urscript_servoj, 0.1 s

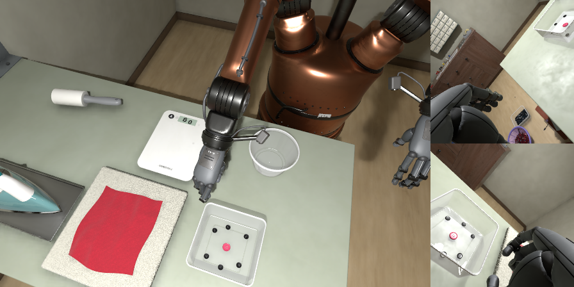R joints -12 48 -25 75 -2 17 6, 677 -216 881, 6 6 -100, 99 -16 5, 19, tips 14 17 90, 14 61 91, 5 36 62, -9 34 55. L joints -13 19 -5 111 -57 24 50, 520 151 950, 0 0 -100, -100 0 0, 81, tips 13 10 103, 18 -89 104, 3 -89 105, -11 -90 102. Torso joints 9. Camera 918 -140 1463, -52 -16 -84, -31 95 1
servoj([-0.2110, 0.8394, -0.4424, 1.3140, -0.0264, 0.3028, 0.1062]) # right
rq_move(194) # right
set_thumb([0.014, 0.017, 0.090]) # right
set_index([0.014, 0.061, 0.091]) # right
set_middle([0.005, 0.036, 0.062]) # right
set_ring([-0.009, 0.034, 0.055]) # right
servoj([-0.2188, 0.3285, -0.0830, 1.9438, -0.9888, 0.4132, 0.8651]) # left
rq_move(0) # left
set_thumb([0.013, 0.010, 0.103]) # left
set_index([0.018, -0.089, 0.104]) # left
set_middle([0.003, -0.089, 0.105]) # left
set_ring([-0.011, -0.090, 0.102]) # left
set_torso([0.009])

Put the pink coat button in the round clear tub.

servoj([-0.2307, 0.9587, -0.4698, 1.1823, -0.0008, 0.3209, 0.1771]) # right
set_index([0.013, 0.062, 0.091]) # right
servoj([-0.2188, 0.3293, -0.0824, 1.9430, -0.9878, 0.4139, 0.8645]) # left
